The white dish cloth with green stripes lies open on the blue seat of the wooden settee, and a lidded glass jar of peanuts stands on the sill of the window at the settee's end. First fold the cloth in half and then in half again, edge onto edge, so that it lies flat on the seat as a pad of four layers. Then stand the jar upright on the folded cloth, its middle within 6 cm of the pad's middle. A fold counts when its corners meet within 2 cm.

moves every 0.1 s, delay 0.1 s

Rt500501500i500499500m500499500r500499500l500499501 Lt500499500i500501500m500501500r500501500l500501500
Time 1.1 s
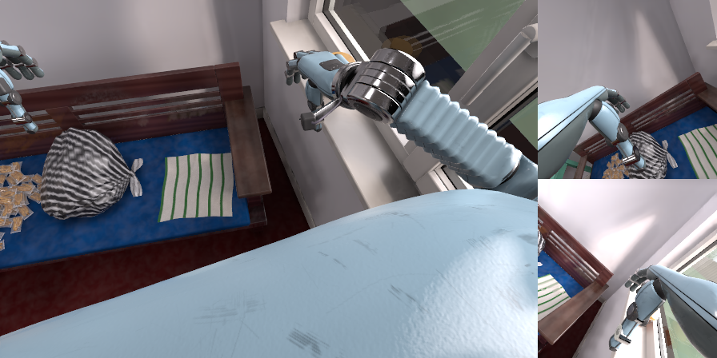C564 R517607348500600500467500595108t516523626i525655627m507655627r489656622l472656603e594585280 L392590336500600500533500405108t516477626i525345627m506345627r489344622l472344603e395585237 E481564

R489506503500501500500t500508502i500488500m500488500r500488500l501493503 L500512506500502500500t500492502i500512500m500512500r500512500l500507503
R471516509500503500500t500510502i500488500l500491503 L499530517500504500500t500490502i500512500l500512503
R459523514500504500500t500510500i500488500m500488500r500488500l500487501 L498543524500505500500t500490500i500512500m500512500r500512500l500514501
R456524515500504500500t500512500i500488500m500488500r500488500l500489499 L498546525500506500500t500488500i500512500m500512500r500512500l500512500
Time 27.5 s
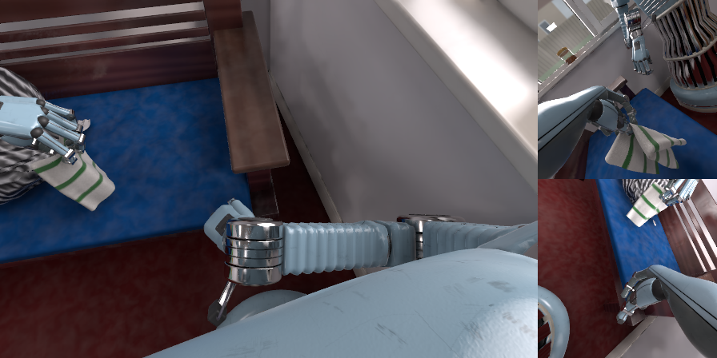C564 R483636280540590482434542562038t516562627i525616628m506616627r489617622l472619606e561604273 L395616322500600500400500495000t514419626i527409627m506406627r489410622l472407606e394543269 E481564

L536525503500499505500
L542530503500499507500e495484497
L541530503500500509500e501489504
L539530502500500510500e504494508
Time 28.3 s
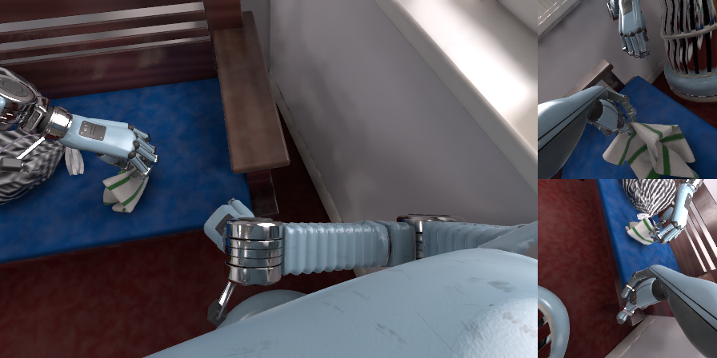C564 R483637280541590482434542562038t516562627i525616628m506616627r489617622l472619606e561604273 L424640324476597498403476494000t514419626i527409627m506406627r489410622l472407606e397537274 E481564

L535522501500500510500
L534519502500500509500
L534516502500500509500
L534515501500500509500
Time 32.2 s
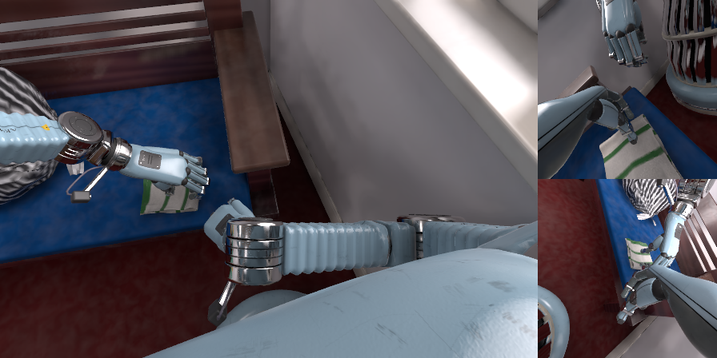C564 R484637280540590482434542563038t516562627i525616628m506616627r489617622l472619606e561604273 L445648313482598499402482494035t516437627i525385627m507385627r489385622l472382606e396541272 E481564

L499518498
L500517499
L500510499
L500501500
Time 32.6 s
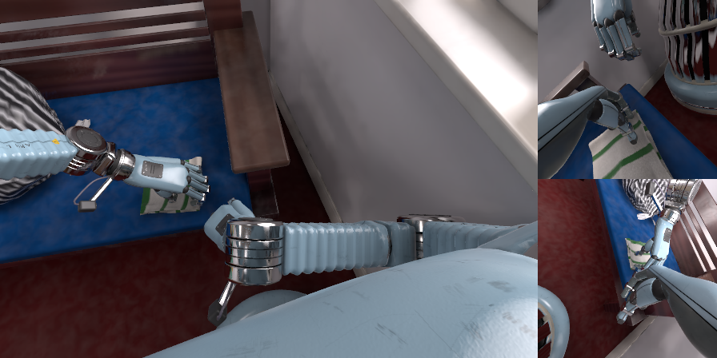C564 R484637280540590482434542563038t516562627i525616628m506616627r489617622l472619606e561604273 L444655312482598499402482494035t516437627i525385627m507385627r489385622l472382606e397547272 E481564

L500487500
L500475500
L500470500
L501472500
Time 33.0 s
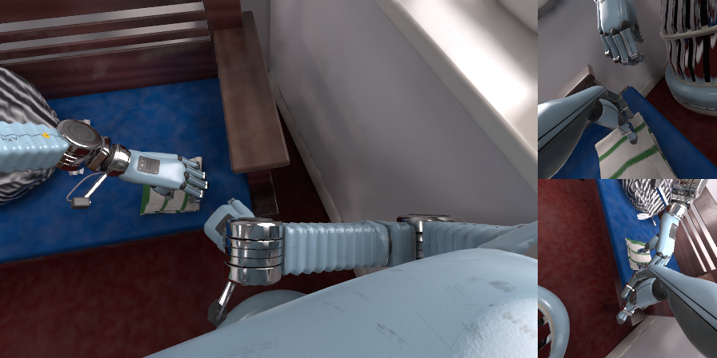C564 R483637280540590482434542562038t516562627i525616628m506616627r489617622l472619606e561604273 L444646312482598499402482494035t516437627i525385627m507385627r489385622l472382606e395539271 E481564

L500482500
hold
hold
hold
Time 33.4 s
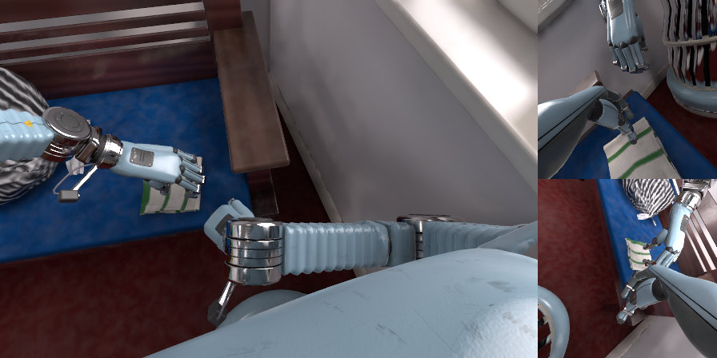C564 R483637280540590482434542562038t516562627i525616628m506616627r489617622l472619606e561604273 L444642312482598499402482494035t516437627i525385627m507385627r489385622l472382606e394535271 E481564

E501498
E510481
E526453
E541426
E547415
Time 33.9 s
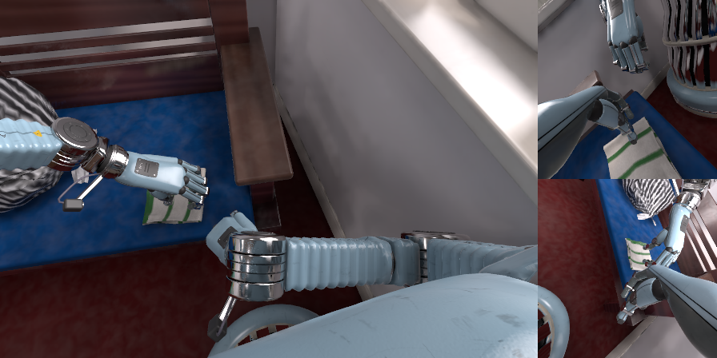C557 R486638279539590480438542566038t516562627i525616628m506616627r489617622l472619606e563606267 L449644313482598500402482500035t516437627i525385627m507385627r489385622l472382606e396537275 E485558

E541426
hold
hold
hold
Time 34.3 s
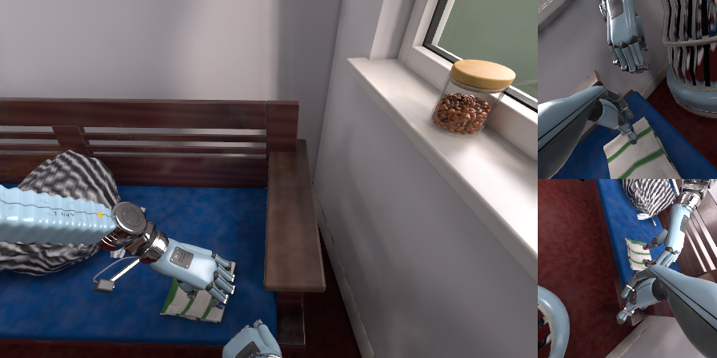C541 R494644276536590474450542576038t516562627i525616628m506616627r489617622l472619606e568612252 L463649316482598503403482516035t516437627i525385627m507385627r489385622l472382606e404543287 E494541

hold
hold
hold
hold
L500476500498496498500t500509500i500491500m500491500r500490500l500491500
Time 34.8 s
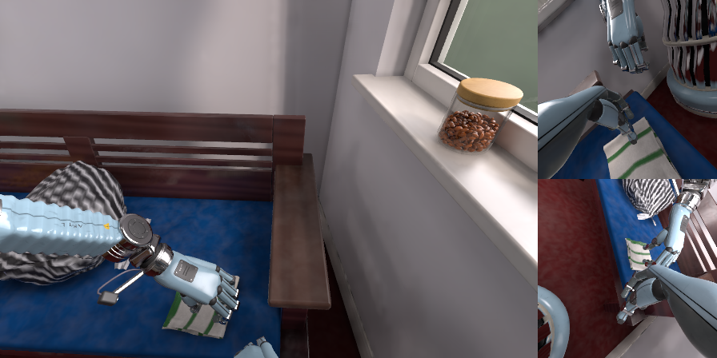C540 R494644276535590474450542576038t516562627i525616628m506616627r489617622l472619606e568612251 L464650316483598503403482517035t516437627i525385627m507385627r489385622l472382606e405543287 E494540

L501453501495492495500t500521500i500479500m500480500r500482500l500479500
L505445505495491495500t501525501i500474500m500472501r500476500l500470500
L510450508494491495500t500529500i500470500m500471501r500475500l499471494
L514458511493489494500t500521499m500479499r500482499l500487497
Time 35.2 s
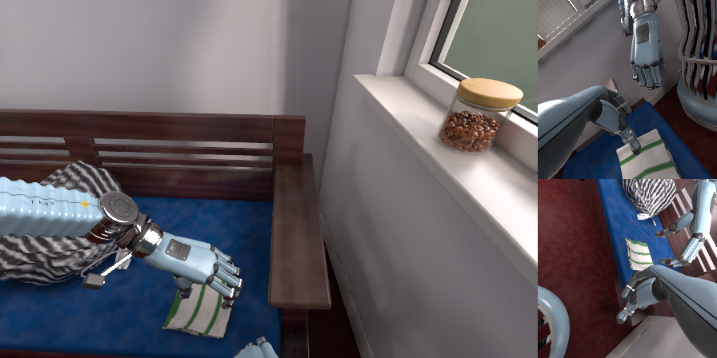C540 R494644276535590474450542576038t516562627i525616628m506616627r489617622l472619606e568612251 L466629318490599494401490505091t517462629i525355628m507355629r489358623l472348605e400530283 E494540

L517466512492488493500t499516498i500489499r500489499l501499500
L519471514491487493500r500492499l501500500
L522473516491486493500t500504499r500495500
L524475517492486492500r500497500
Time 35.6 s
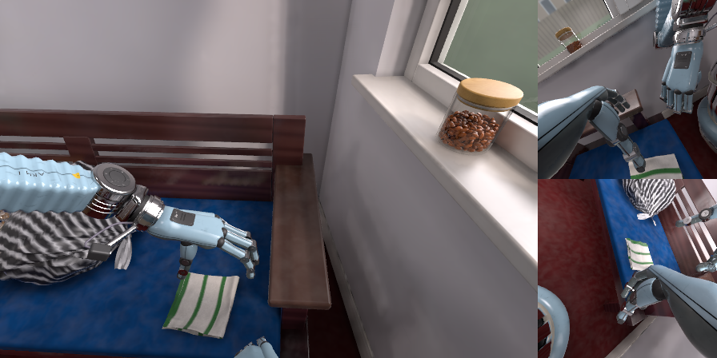C540 R494644276535590474450542576038t516562627i525616628m506616627r489617622l472619606e568612251 L475615323502598481401500486108t516478627i525345627m507344627r489345622l472345603e401526284 E494540

L526474519492486492500
L527474520492486492500t500499500
L529474519492486492500
L529474519492486492500
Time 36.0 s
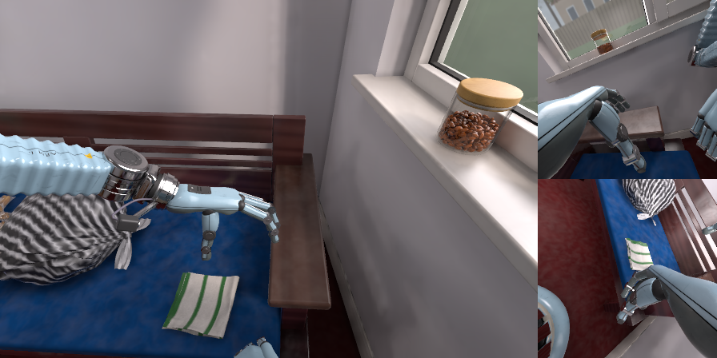C540 R494644276535590474450542576038t516562627i525616628m506616627r489617622l472619606e568612251 L488604331519594471407508465108t516477627i525344627m507344627r489344622l472344603e404525286 E494540

L528474519492486492500
L529474519492486492500
L528475519492485492500
L529475519492485492500
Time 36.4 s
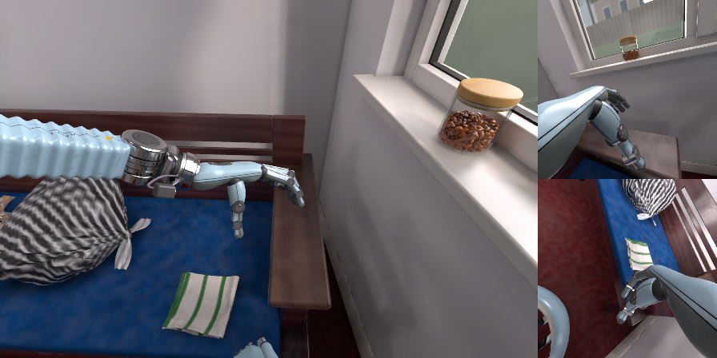C540 R494644276535590474450542576038t516562627i525616628m506616627r489617622l472619606e568612251 L501592339536586465418512445108t516477627i525344627m507344627r489344622l472344603e408524289 E494540

L529475518492486492500
L530475517492486492500
L531475517492486492500
L534474517493486493500
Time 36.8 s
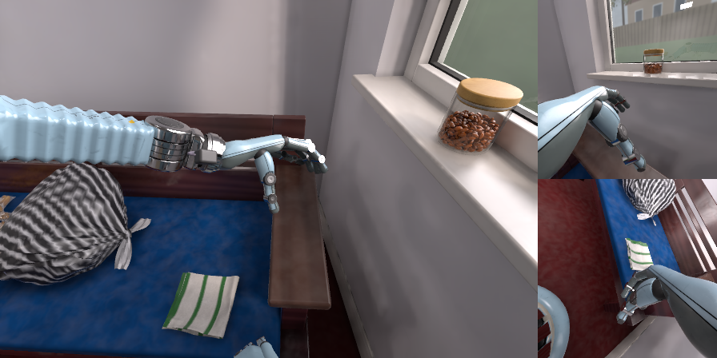C540 R494644276535590474450542576038t516562627i525616628m506616627r489617622l472619606e568612251 L515580347554576464433512427108t516477627i525344627m507344627r489344622l472344603e414522292 E494540

L537473517493487493500
L539472517493488493500
L540471517494488494500
L541471516494488494500
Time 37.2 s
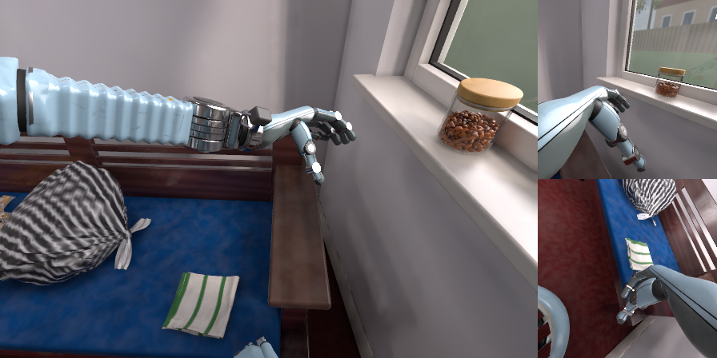C540 R494644276535590474450542576038t516562627i525616628m506616627r489617622l472619606e568612251 L533568355567566467449509415108t516477627i525344627m507344627r489344622l472344603e426518297 E494540

L541472515494488494500
L541472515494488494500
L542472515494488494500
L542472515494487493500
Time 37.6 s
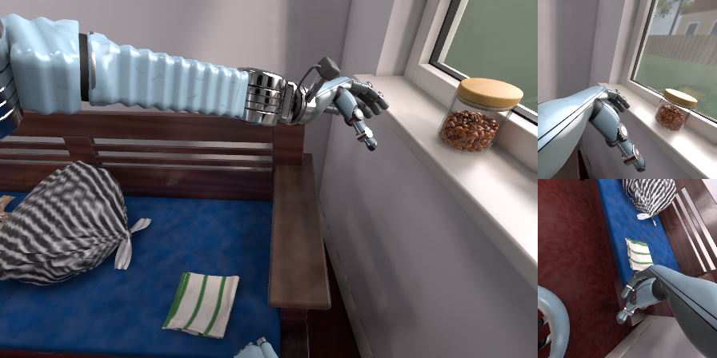C540 R494644276535590474450542576038t516562627i525616628m506616627r489617622l472619606e568612251 L551555362578556473465504406108t516477627i525344627m507344627r489344622l472344603e442513300 E494540

L539474513494488494500
L524483508497493496500
L509493503500497499500
hold
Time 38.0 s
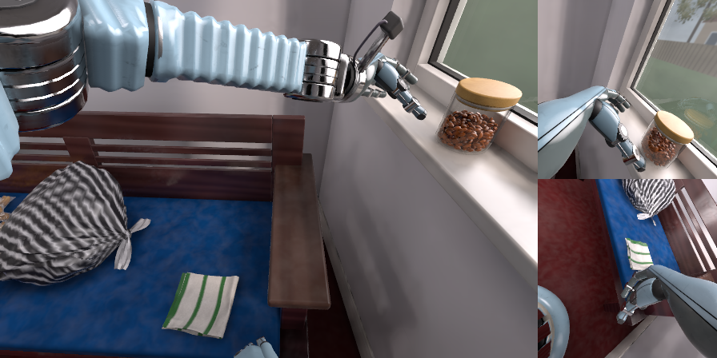C540 R494644276535590474450542576038t516562627i525616628m506616627r489617622l472619606e568612251 L562548366584550479476500403108t516477627i525344627m507344627r489344622l472344603e453510300 E494540

hold
L500500499
hold
L508503498
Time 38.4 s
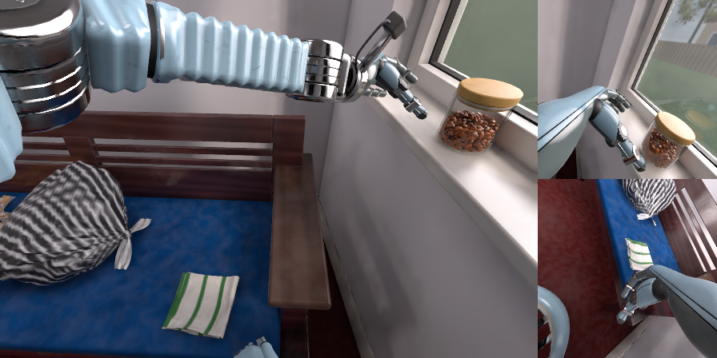C540 R494644276535590474450542576038t516562627i525616628m506616627r489617622l472619606e568612251 L562547366584550480476500403108t516477627i525344627m507344627r489344622l472344603e453511300 E494540

L524508494
L535512491
L537511490
L532509491500500499500e528510498
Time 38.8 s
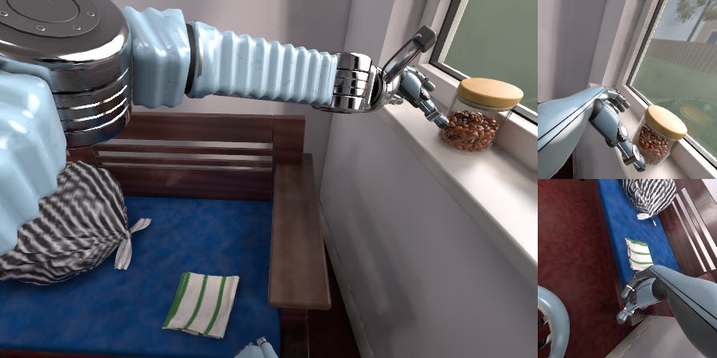C540 R494644276535590474450542576038t516562627i525616628m506616627r489617622l472619606e568612251 L575552363584550479476500403108t516477627i525344627m507344627r489344622l472344603e463516300 E494540

L528506492e526505496
L526503493e525506496
L525503493
L519502495
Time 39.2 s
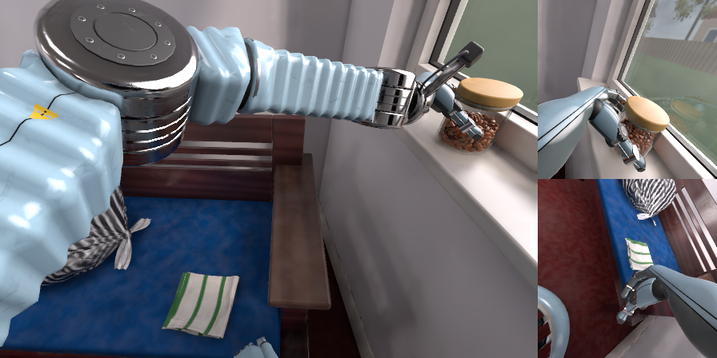C540 R494644276535590474450542576038t516562627i525616628m506616627r489617622l472619606e568612251 L587554360584550479476500403108t516477627i525344627m507344627r489344622l472344603e474518298 E494540

hold
L501499500
hold
hold
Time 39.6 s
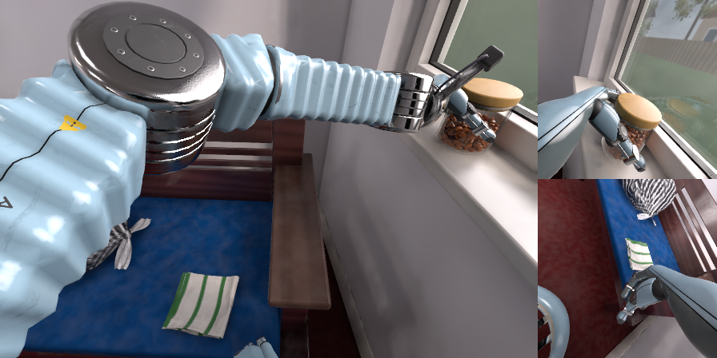C540 R494644276535590474450542576038t516562627i525616628m506616627r489617622l472619606e568612251 L589554360584550479476500403108t516477627i525344627m507344627r489344622l472344603e477519298 E494540

Lt500493501i500512500m500512500r500512500l500506504
Lt500491502l500509503
Lt500490500i500512500m500512500r500512500l500514502
Lt500488500i500511500m500511500r500510500l500511499
Lt500489499i500505500m500501500r500505500l500504499
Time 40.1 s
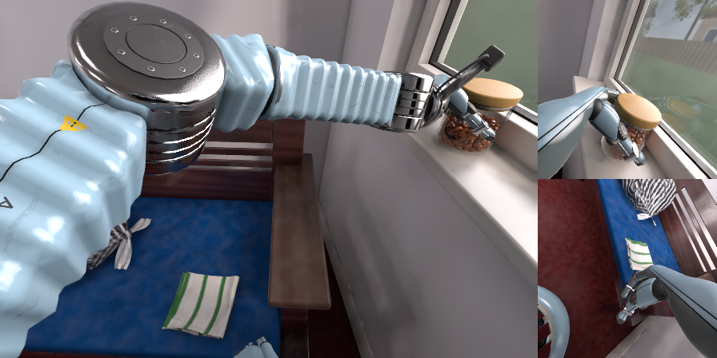C540 R494644276535590474450542576038t516562627i525616628m506616627r489617622l472619606e568612251 L589554360584550479476500403092t516466628i525358627m507357627r489358622l473358607e477519298 E494540

Lt500495502i500499500m500499500r500503500l500500499
Lt500495500i500503501m500501500
Lt501485501i499515503m500509501r500504501
Lt501481500i499519502m500512501r500505501
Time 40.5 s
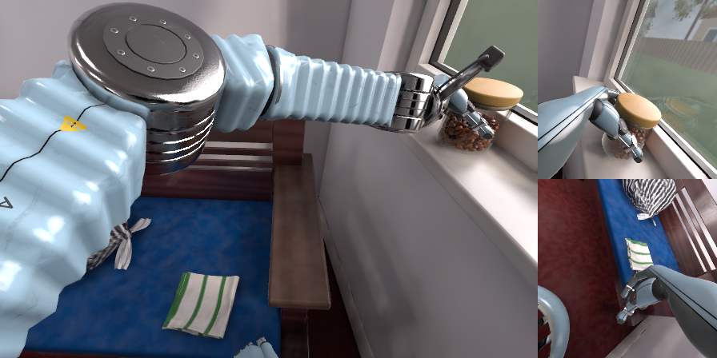C540 R494644276535590474450542576038t516562627i525616628m506616627r489617622l472619606e568612251 L589554360584550479476500403091t516465628i525358627m507356627r489360622l472360606e477519298 E494540

Li499518502
Lt501481501
hold
L498495499r500505501
L494485499
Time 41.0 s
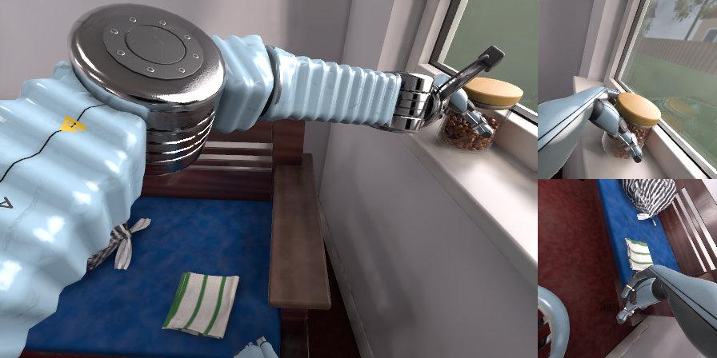C540 R494644276535590474450542576038t516562627i525616628m506616627r489617622l472619606e568612251 L589554360584550479476500403092t516465627i525357627m507356627r489360622l472360606e476519298 E494540

L491476499
L490473498
L493479499
L496489499
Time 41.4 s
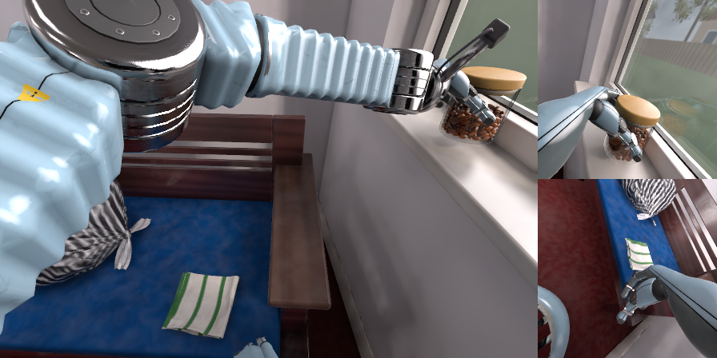C540 R494644276535590474450542576038t516562627i525616628m506616627r489617622l472619606e568612251 L586546359584550479476500403090t515464627i525356627m506358627r488362623l472360606e473510297 E494540

Li498521502m500508500r500503500
hold
hold
hold
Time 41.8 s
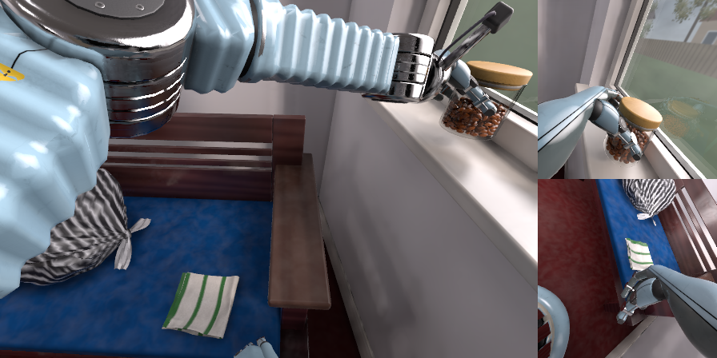C540 R494644276535590474450542576038t516562627i525616628m506616627r489617622l472619606e568612251 L585544359584550479476500403087t515462627i524357627m506359627r488364623l472360606e473510296 E494540

hold
L499497499
hold
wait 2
L478499497
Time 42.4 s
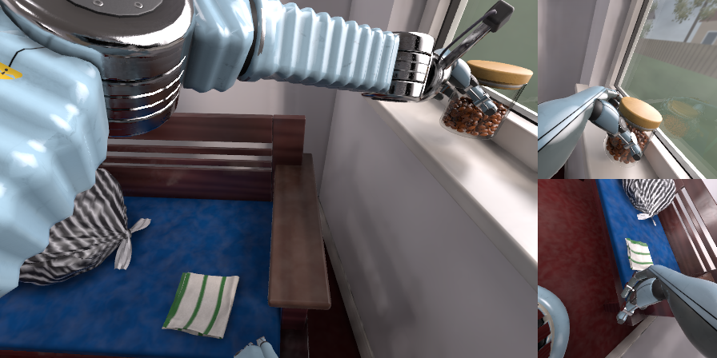C540 R494644276535590474450542576038t516562627i525616628m506616627r489617622l472619606e568612251 L585544359584550479476500403087t515462627i524357627m506359627r488364623l472360606e473510296 E494540

L457499495e452498509
L447498495t503484501r500501500
L450498493
L451502493
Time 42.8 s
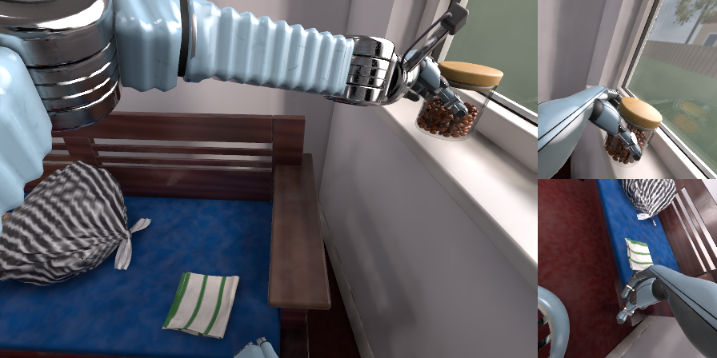C540 R494645276535590474450542576038t516562627i525616628m506616627r489617622l472619606e568612251 L568544358584550480477501403088t516462627i524357627m506359627r488364623l472360606e451510300 E494540

L450504492e451500495
L450508491499500500500
L451511490
L451514489
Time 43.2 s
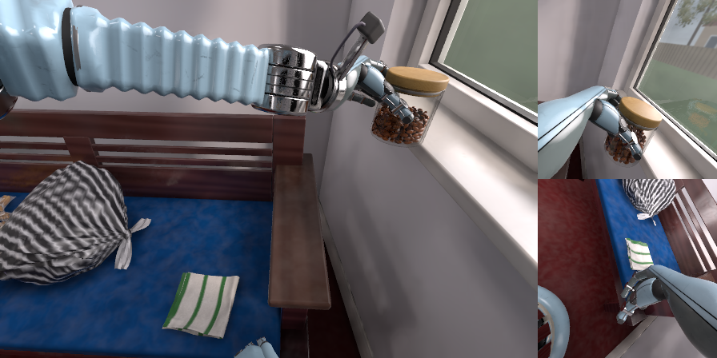C540 R494645276535590473450542576038t516562627i525616628m506616627r489617622l472619606e568612251 L547547354585550481478500403088t516462627i524356627m506358627r488364623l472360606e429513297 E494540

L451517488
L452519487e456514482
L453521486500500500500e459516480
L454523486e461519478
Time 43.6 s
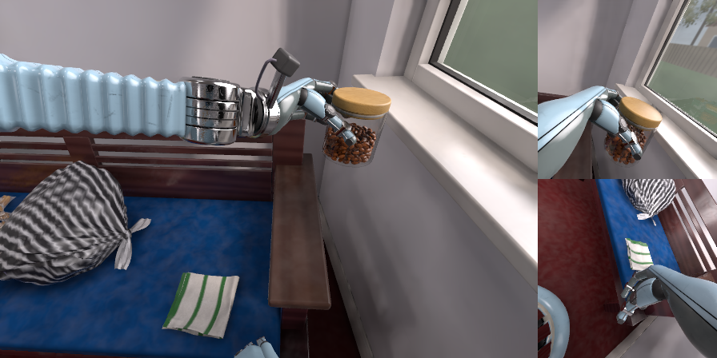C540 R494644276535590473450542576038t516562627i525616628m506616627r489617622l472619606e568612251 L526555349585550481478500402088t516462627i524356627m506358627r488364623l472360606e410520289 E494540

L454524487e463518475
L455525487e464517472
L455525486e467518470
L456527486500500500500e470519469
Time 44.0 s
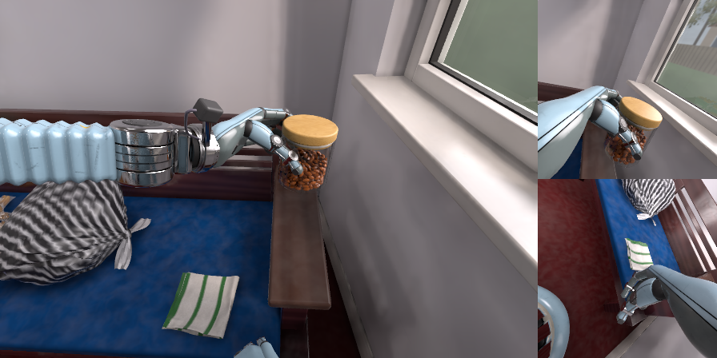C540 R494644276535590474450542576038t516562627i525616628m506616627r489617622l472619606e568612251 L506566344585550481478500402088t516462627i524356627m506358627r488364623l472360606e394528277 E494540

L456528487
L457529487
L458529488
L458530488
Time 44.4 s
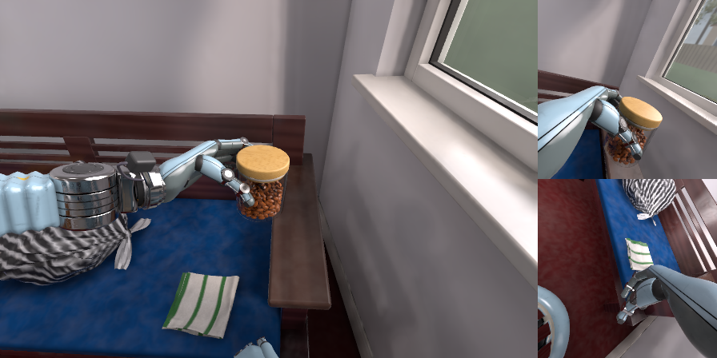C540 R494644276535590473450542576038t516562627i525616628m506616627r489617622l472619606e568612251 L487578339585550482479500402088t516462627i524356627m506358627r488364623l472360606e383537263 E494540

L459530488
L460531489499499500500
L462534489
L466537490
